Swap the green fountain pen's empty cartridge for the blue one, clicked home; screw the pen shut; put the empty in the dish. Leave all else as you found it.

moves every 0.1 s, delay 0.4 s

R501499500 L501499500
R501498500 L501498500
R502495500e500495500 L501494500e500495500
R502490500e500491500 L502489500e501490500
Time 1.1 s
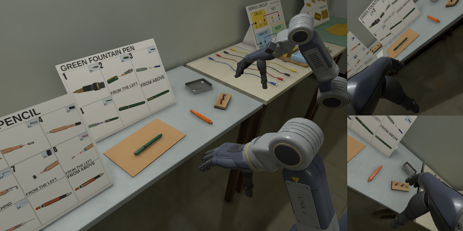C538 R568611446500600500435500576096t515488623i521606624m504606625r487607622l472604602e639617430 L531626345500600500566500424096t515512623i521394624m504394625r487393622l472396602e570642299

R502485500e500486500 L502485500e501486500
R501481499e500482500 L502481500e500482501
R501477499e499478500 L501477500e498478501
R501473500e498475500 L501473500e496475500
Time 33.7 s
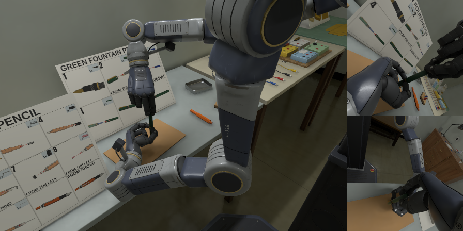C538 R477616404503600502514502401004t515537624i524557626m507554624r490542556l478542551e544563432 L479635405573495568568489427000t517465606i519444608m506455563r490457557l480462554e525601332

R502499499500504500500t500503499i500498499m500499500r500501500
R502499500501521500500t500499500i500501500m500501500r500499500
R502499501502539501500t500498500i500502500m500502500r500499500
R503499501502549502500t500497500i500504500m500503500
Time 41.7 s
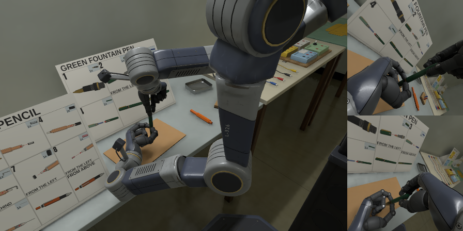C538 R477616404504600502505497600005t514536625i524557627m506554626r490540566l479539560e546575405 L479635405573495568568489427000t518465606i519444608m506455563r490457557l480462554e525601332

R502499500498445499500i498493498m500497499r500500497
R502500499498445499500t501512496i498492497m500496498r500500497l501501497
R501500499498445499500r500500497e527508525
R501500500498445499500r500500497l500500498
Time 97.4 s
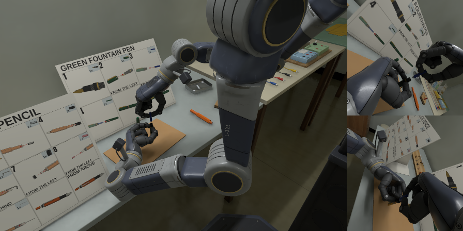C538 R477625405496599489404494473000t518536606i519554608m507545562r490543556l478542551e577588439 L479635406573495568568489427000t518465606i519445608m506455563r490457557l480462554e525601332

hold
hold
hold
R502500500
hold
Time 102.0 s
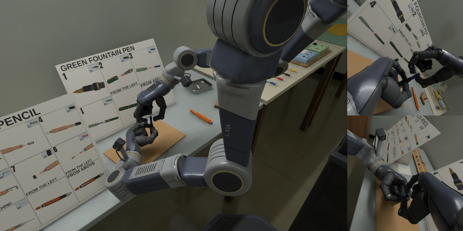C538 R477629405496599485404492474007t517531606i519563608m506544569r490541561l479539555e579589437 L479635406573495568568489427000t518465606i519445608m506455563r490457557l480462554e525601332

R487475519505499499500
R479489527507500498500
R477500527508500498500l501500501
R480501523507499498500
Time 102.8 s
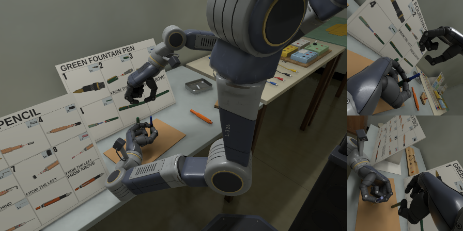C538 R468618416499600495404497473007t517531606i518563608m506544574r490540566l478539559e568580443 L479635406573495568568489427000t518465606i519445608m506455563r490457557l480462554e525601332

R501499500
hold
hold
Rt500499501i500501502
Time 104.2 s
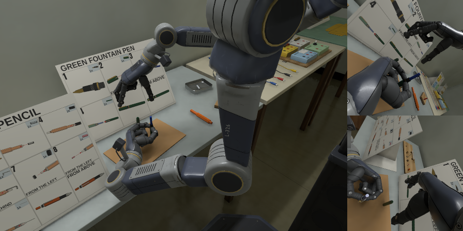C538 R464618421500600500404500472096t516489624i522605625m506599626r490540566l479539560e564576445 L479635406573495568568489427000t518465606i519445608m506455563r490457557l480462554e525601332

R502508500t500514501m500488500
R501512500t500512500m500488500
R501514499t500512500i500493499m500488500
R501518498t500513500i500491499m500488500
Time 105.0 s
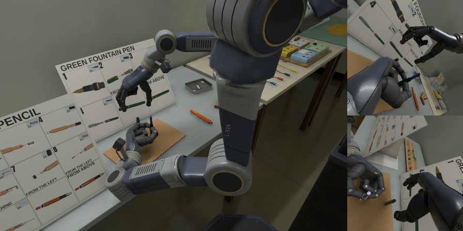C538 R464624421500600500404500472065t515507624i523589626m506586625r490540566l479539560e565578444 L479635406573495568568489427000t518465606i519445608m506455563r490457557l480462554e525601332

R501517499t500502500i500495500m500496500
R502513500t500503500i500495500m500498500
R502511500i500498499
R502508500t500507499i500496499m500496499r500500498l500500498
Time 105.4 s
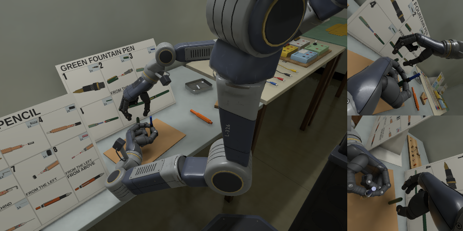C538 R464634421501600501404501472037t515521624i523575626m506571625r490540566l479539560e565580441 L479635406573495568568489427000t518465606i519445608m506455563r490457557l480462554e525601332

R501506499t500501500i500499500m500499500r499500500l500499500
R501503499r500500501
Rr500500501l500500501
Rt500499500m500501500
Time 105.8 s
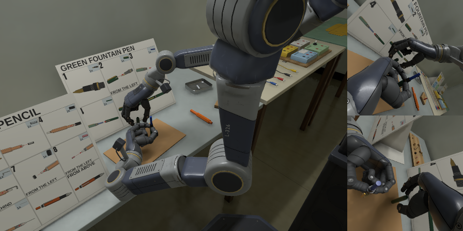C538 R464640421500600501404501472028t515525624i523568625m506568625r490540566l479539559e565581439 L479635406573495568568489427000t518465606i519445608m506455563r490457557l480462554e525601332

hold
Rt500504500i500497500m500497500
R501499501t500505500i500495500m500495500
R501499502t500505500
R501499502t500505500i500495500m500495500
R501499501t500504500i500495500m500495500
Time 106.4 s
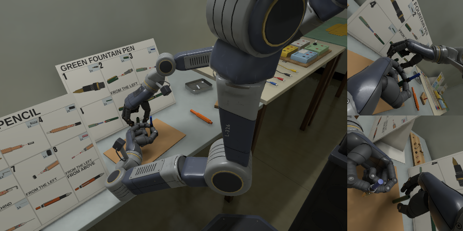C538 R464641421500600501404500472027t515526624i523568625m506568625r490540566l479539560e565581439 L479635406573495568568489427000t518465606i519445608m506455563r490457557l480462554e525601332

Rt500504500i500495500m500495500
R501499500t500504500i500495500m500495500
Rt500504500i500495500m500495500
Rt500505500i500495500m500495500
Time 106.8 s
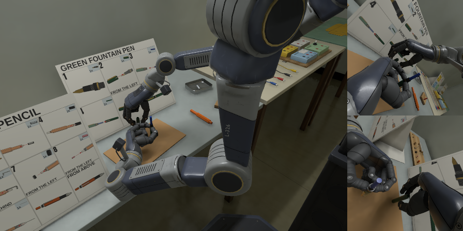C538 R464641421500600501404500472014t515532624i523561625m506561625r490540566l479539560e565581439 L479635406573495568568489427000t518465606i519445608m506455563r490457557l480462554e525601332

Rt499500500i500499500m500495500
Rt500504499i500498499m500499499
Rt501509497i499496498m500498498r500500498l500500499
Rt501511496i499495498m500498498r500500497l501500497
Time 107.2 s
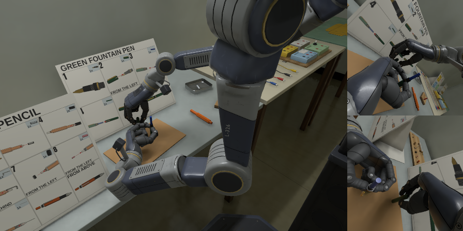C538 R464641422500600501404500472007t515535625i524557626m506556626r490540566l479539560e565581439 L479635406573495568568489427000t518465606i519445608m506455563r490457557l480462554e525601332

Rt501509497
Ri499494498m500496498r500500497l501501497
Rt501508498r500500497l501500498
Rl500500498
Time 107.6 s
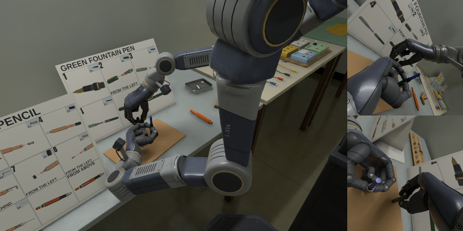C538 R464641422500600501404500472005t515536625i524556626m506555625r490540565l478539559e565581439 L479635406573495568568489427000t518465606i519445608m506455563r490457557l480462554e525601332

Rt501509497r500500497l500500498
Rl500500498
Rt501510497r500501497l500501498
R501498500m499496498l500501498
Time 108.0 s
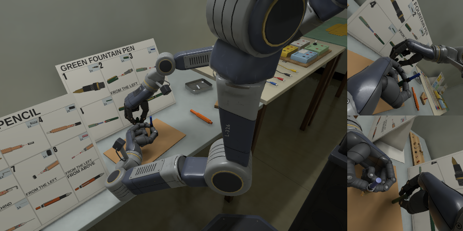C538 R464641422500600501404500472004t515536624i524556625m506555625r490540561l479540555e565581439 L479635406573495568568489427000t518465606i519445608m506455563r490457557l480462554e525601332

R501492500i498494498r500501498l500501498
R501484500t501510497r500501498
R501477500l500501499e500494508
R502471500
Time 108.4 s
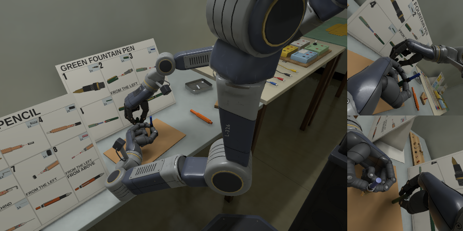C538 R464641421500600501404501472004t515537624i524556625m506555625r490540559l479540553e565581439 L479635406573495568568489427000t518465606i519445608m506455563r490457557l480462554e525601332

R502465500t501511497i499493498r499502499
R502460500m500496498
R502456499i498492497
R504454496499500500500m500495498
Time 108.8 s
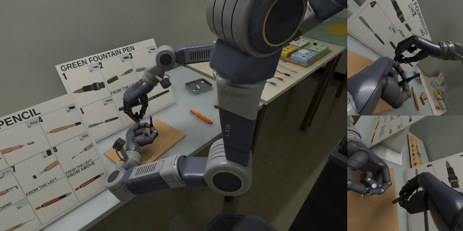C538 R464632422500600501404500472003t515537624i524556626m506554625r490541556l478542551e565579442 L479635406573495568568489427000t518465606i519445608m506455563r490457557l480462554e525601332

R510459489497500499500
R517467482495500499500e503497506
R521479479494500499500e507502504
R522490479495500498500
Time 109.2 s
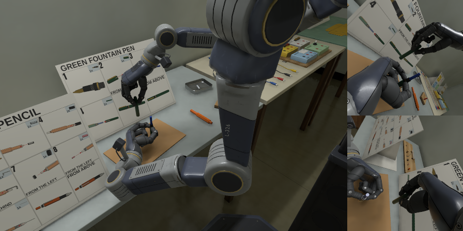C538 R464614421500600500404500472003t515537624i524556626m506554625r490543556l478542551e564576445 L479635406573495568568489427000t518465606i519445608m506455563r490457557l480462554e525601332

R520498481497500499500
R515501484498500500500
R511503488
R507502493m500497499
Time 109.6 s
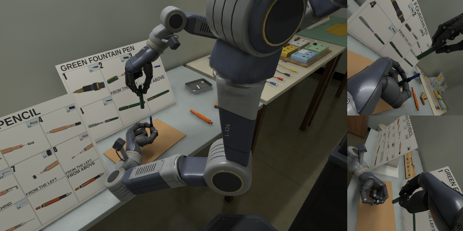C538 R471604414501600494404499472003t515537624i524556626m506554625r490543556l478542551e566576447 L479635405573495568568489427000t518465606i519445608m506455563r490457557l480462554e525601332

R504501497
R502500499
hold
hold
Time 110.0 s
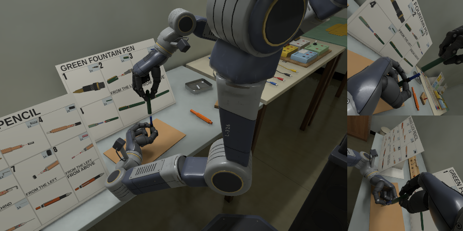C538 R477605407501600491404499472003t515537624i524556626m506554625r490543556l478542551e570580445 L479635406573495568568489427000t518465606i519445608m506455563r490457557l480462554e525601332

R502501499498500501500
R503503498496500503500
R503503498
hold
hold
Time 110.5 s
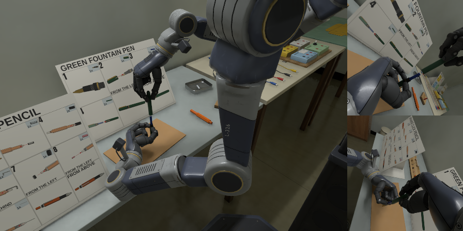C538 R477605407502600491404499472003t515537624i524556626m506554625r490543556l478542551e570580445 L479635406573495568568489427000t518465606i519445608m506455563r490457557l480462554e525601332

hold
R502501499
R502503499
R502505499
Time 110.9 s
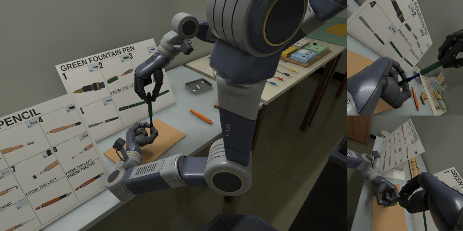C538 R477606406499599488404496473003t515537624i524556626m506554625r490543556l478542551e572582444 L479635406573495568568489427000t518465606i519445608m506455563r490457557l480462554e525601332

R502505499
R501498500
hold
R501497500
hold
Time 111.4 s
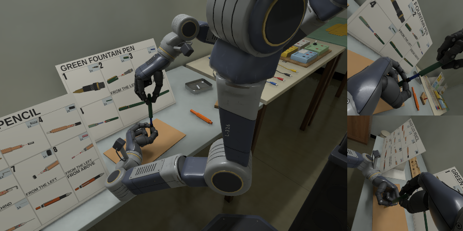C538 R478607406499599488404495472003t515537624i524556626m506554625r490543556l478542551e573583443 L479635406573495568568489427000t518465606i519445608m506455563r490457557l480462554e525601332

hold
hold
R501497500
R501496500
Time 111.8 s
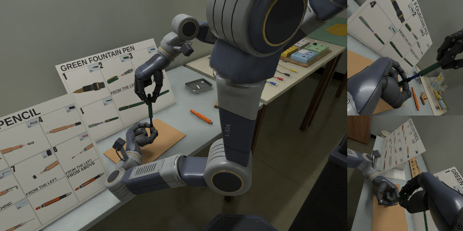C538 R478607406499599488404496473003t515537624i524556626m506554625r490543556l478542551e573583443 L479635406573495568568489427000t518465606i519445608m506455563r490457557l480462554e525601332

hold
hold
R502499499
hold
hold
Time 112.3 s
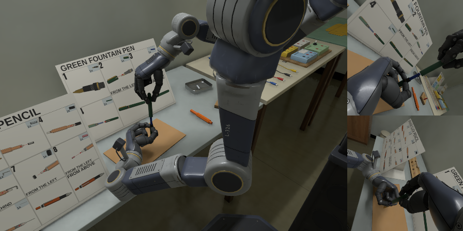C538 R478606406499599488404496473003t515537624i524556626m506554625r490543556l478542551e573583444 L479635406573495568568489427000t518465606i519445608m506455563r490457557l480462554e525601332

R501501501
R500503501
R500505500
R501505499
R501505500500500501500
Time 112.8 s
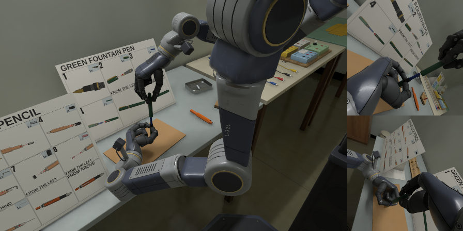C538 R478606406499599488404496473003t515537624i524556626m506554625r490543556l478542551e573583444 L479635406573495568568489427000t518465606i519445608m506455563r490457557l480462554e525601332

R501505500
R502506500499501501500
R502506500
R502505500500500501500
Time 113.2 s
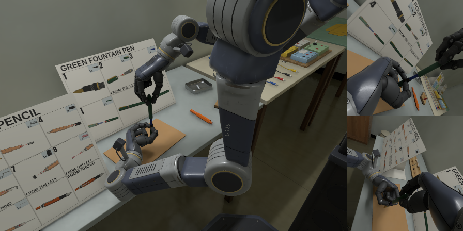C538 R478608406499599488404496472003t515537624i524556626m506554625r490543556l478542551e573583443 L479635406573495568568489427000t518465606i519445608m506455563r490457557l480462554e525601332

R501505500501500501500
R501505500502500501500
R501504499
R501502499500500501500
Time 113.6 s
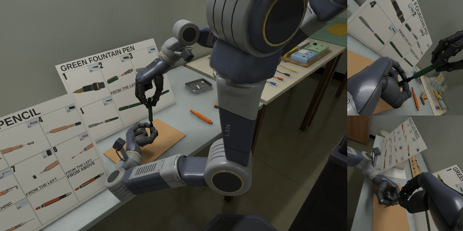C538 R478611406498599487404494473003t515537624i524556626m506554625r490543556l478542551e575585442 L479635406573495568568489427000t518465606i519445608m506455563r490457557l480462554e525601332

R501500500500500501500
R501499500
hold
R501500499
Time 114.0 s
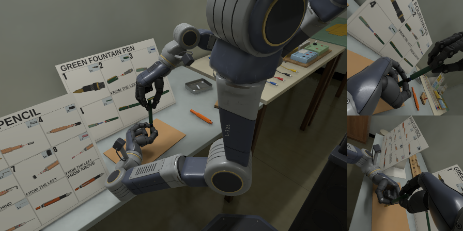C538 R478613406497599489404494473003t515537624i524556626m506554625r490543556l478542551e576586441 L479635406573495568568489427000t518465606i519445608m506455563r490457557l480462554e525601332

R501501499
R501503499
R501504500
R501499500
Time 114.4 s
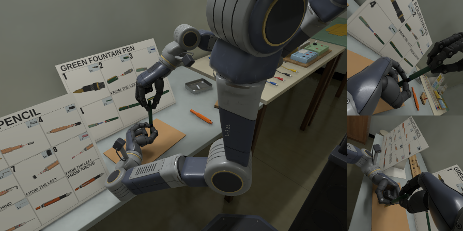C538 R477613406496599489404493473003t515537624i524556626m506554625r490543556l478542551e576586441 L479635406573495568568489427000t518465606i519445608m506455563r490457557l480462554e525601332

hold
hold
hold
hold
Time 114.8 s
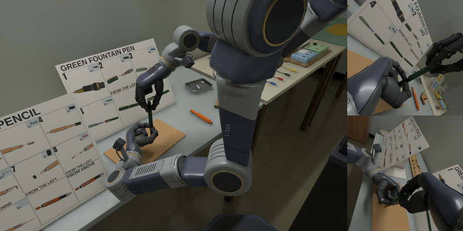C538 R477614406496599489404493473003t515537624i524556626m506554625r490543556l478542551e576586441 L479635405573495568568489427000t518465606i519445608m506455563r490457557l480462554e525601332

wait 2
R500500501497500498500
R498501504493500494500
R497501505491500492500
R497501504492500492500
R498501503493500493500
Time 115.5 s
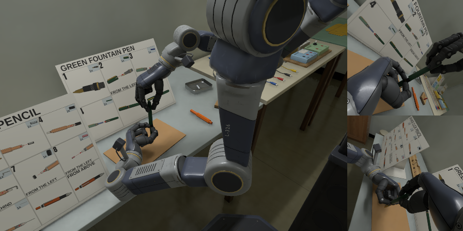C538 R477614406496599489404493473003t515537624i524556626m506554625r490543556l478542551e576586441 L479635406573495568568489427000t518465606i519445608m506455563r490457557l480462554e525601332

R499501502493500494500
R501501500495500496500
R502500499498500498500
R503500498501500501500t502512496i498491497
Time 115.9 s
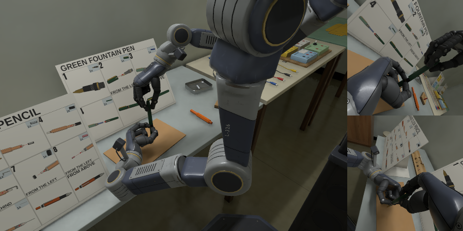C538 R476614408508597476404501473003t515537624i524556626m506554625r490543556l478542551e571582443 L479635406573495568568489427000t518465606i519445608m506455563r490457557l480462554e525601332

R505499496504500504500
R506499495506500506500
R505499495507500506500
R505500496506500506500
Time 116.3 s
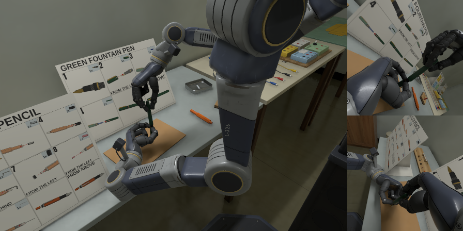C538 R476615408513595471404505473003t515537625i524556626m506554625r490543556l478542551e569581443 L479635406573495568568489427000t518465606i519445608m506455563r490457557l480462554e525601332

R504501497506500506500
R503501497505500504500
R502500498504500503500
R502500499
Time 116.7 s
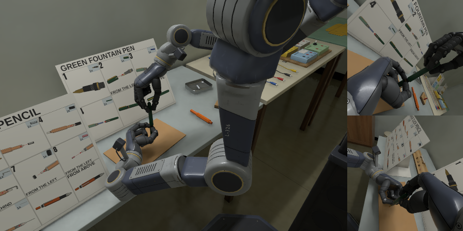C538 R477615406506597478404500473003t516537624i524556626m506554625r490543556l478542551e573584442 L479635405573495568568489427000t518465606i519445608m506455563r490457557l480462554e525601332

R502501499501500501500
hold
hold
R501500500500503500500
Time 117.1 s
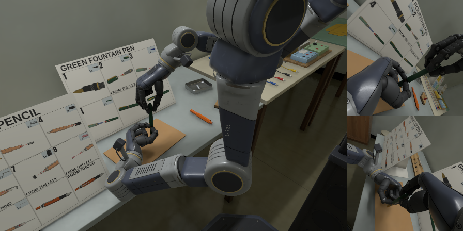C538 R478615406499599486404495473003t516537624i524556626m506554625r490543556l478542551e576586440 L479635405573495568568489427000t518465606i519445608m506455563r490457557l480462554e525601332

R501500499500520497500
R502500499499539494500
R502500498499549494500
R501500499499551494500
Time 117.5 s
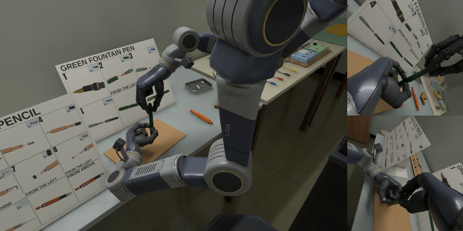C538 R478615405498599487404494473003t516537624i524556626m506554625r490543556l478542551e576586440 L479635406573495568568489427000t517465606i519445608m506455563r490457557l480462554e525601332

R500500499499551493500
R500501499500551493500e464487481
R501500499500551493500
R501500499499551493500
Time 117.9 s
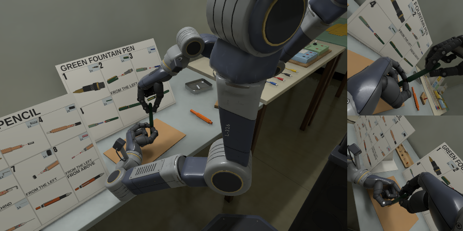C538 R478615406498599486402501521003t515537624i524556626m506554625r490543556l478542551e575589434 L479635406573495568568489427000t517465606i519445608m506455563r490457557l480462554e525601332

R501500499499551493500
R502500499500547493500
R502499498500529495500
R502499499500511498500
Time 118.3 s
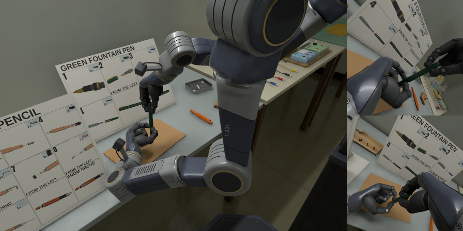C538 R478615406498599486452511587003t515537624i524556626m506554625r490543556l478542551e557583422 L479635406573495568568489427000t518465606i519445608m506455563r490457557l480462554e525601332

hold
hold
R501500500500499500500t501508497i498493497m500498499
R501501499500495501500t500503499i499498499m500499500
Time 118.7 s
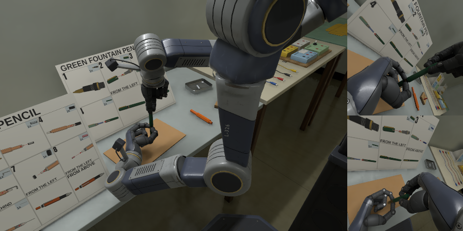C538 R478615405498599487504513599003t515537624i524556626m506554625r490543556l478542551e549577414 L479635405573494568568489427000t518465606i519445608m506455563r490457557l480462554e525601332

R501501500500476504500t500499500i500501500m500501500e515512517
R501501501500456506500t500498500i500502500m500503500
R503500500501446507500t500497500i500503500m500504500
R503499500501444507500t500497500i500504500m500505501
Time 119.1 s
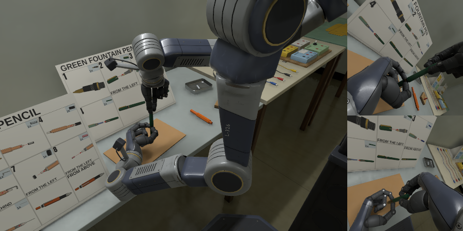C538 R478615405498599487505513599003t515537624i524556626m506554625r490543556l478542551e549577414 L479635406573495568568489427000t518465606i519445608m506455563r490457557l480462554e525601332

R502499500501445508500m500503500e539516527
R501499499501445508500t500499500i500503500m500503500r500500501l500500501
R501499499501446508500i500501500r500498504l501498503
R501499500500447508500r500499503l500499503
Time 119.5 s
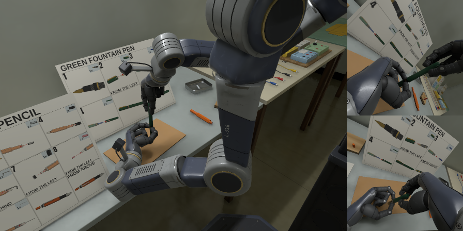C538 R478616405498599487453511587008t515534624i524558626m506556625r490543556l478542551e559584423 L479635405573495568568489427000t518465606i519445608m506455563r490457557l480462554e525601332

R501499501500449507500i500499500r500498506l501498505
R501498502500451507500m501500500
R501499501500452507500r500499505l501499504
R501499501500451507500r500499503
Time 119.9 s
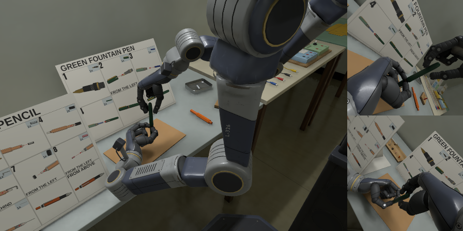C538 R478616405499599488403502524013t515533624i524562626m506560625r490542557l478541552e574589433 L479635406573495568568489427000t518465606i519445608m506455563r490457557l480462554e525601332

R500499501500449507500r500500502l500500502
R500498500500447507500r500500501
R500498499500446507500
R500498499500447507500r500500501
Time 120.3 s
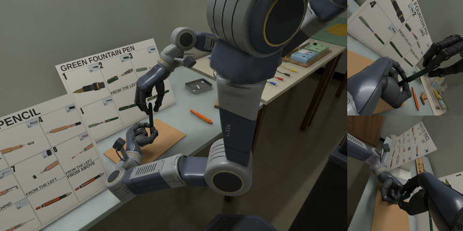C538 R478616405499599488413493452013t515533624i524561626m506561625r490540563l479539557e574585442 L479635406573495568568489427000t518465606i519445608m506455563r490457557l480462554e525601332

R500497499500455506500
R501497499500475504500
hold
hold
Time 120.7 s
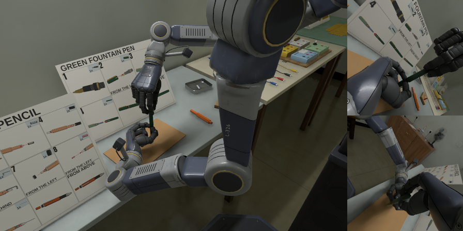C538 R478616406498599487483487402013t515533624i524561626m507561625r490540565l478539559e553568442 L479635406573495568568489427000t518465606i519445608m506455563r490457557l480462554e525601332

hold
hold
R501499500t500502500i500497500m500498500
R501498500500501500500t500505500i500494500m500495500
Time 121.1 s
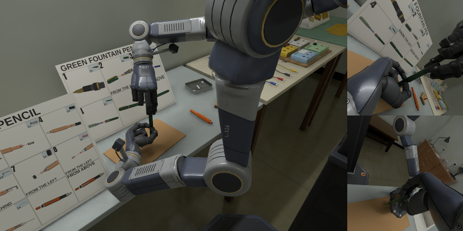C538 R478615405498599487515487402013t515533624i524561626m507561625r490540566l478539559e547563439 L479635405573495568568489427000t518465606i519445608m506455563r490457557l480462554e525601332

R501498500t500505500i500493500
R501498500500505500500t500505500i500493499m500495500
R502499500500523497500t500503499i500498499m500499499e522515515
R502500501500542494500t500507497i499498498m499497498r500500499l501500499
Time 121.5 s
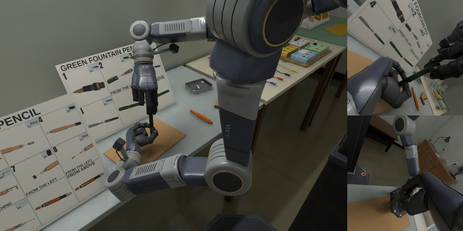C538 R478615405498599487515487402011t515533624i524560626m507560625r490540566l478539559e547563439 L479635406573495568568489427000t518465606i519445608m506455563r490457557l480462554e525601332

R503500500499551493500t501510496i499497498m499496497r500500497l501500497
R502499499498554494500i499497499
R501498498498553494500i499496499m500494498r500500497e539527502
R501498498499550494500t501510497r500500497l501500498
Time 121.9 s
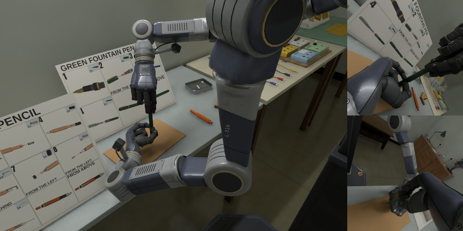C538 R478615405498599488499487401005t515535625i524554626m507557626r490540566l478539559e551566442 L479635405573494568568489427000t518465606i519445608m506455563r490457557l480462554e525601332

R501499499499548494500i499495498m500493497l501501498
R501499499499548494500r500500497l500500498
R501499499499549494500r500500497l500500498
R501499499499550493500t502511497i499497499l500500498
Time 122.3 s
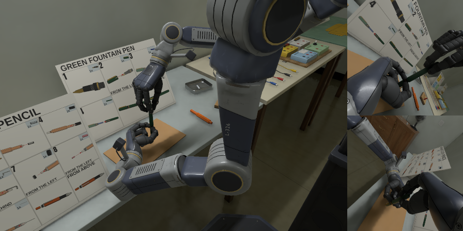C538 R478615406498599487428490431004t515537624i524554625m506558625r490540563l479539557e570580445 L479635406573495568568489427000t518465606i519445608m506455563r490457557l480462554e525601332

R501500500499552492500
R501500500500554492500r500501498l500501498
R501500499500555492500e462489478
R501500499500556492500
